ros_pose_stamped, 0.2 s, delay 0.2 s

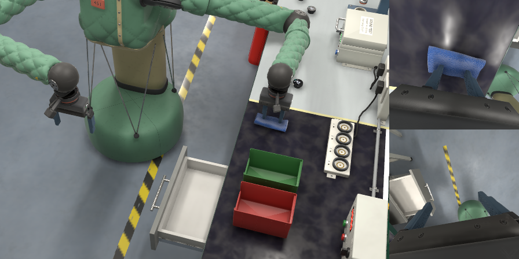R 810 156 929, 0 0 -100, 0 -100 0, 110. L 445 756 769, 0 0 -100, -7 -100 0, 50. Camera 1787 810 2172, -64 -17 -75, -27 96 1
right_pose: {position: {x: 0.8103, y: 0.1562, z: 0.9288}, orientation: {x: 1.000, y: 0.000, z: -0.001, w: 0.001}}
right_gripper: {position: 0.1100}
left_pose: {position: {x: 0.4451, y: 0.7558, z: 0.7693}, orientation: {x: -0.999, y: 0.037, z: -0.001, w: 0.002}}
left_gripper: {position: 0.0502}

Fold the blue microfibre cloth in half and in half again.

right_pose: {position: {x: 0.8102, y: 0.1560, z: 0.9290}, orientation: {x: 1.000, y: 0.000, z: 0.000, w: 0.001}}
left_pose: {position: {x: 0.4452, y: 0.7554, z: 0.7683}, orientation: {x: -0.999, y: 0.037, z: -0.002, w: 0.002}}
left_gripper: {position: 0.0389}
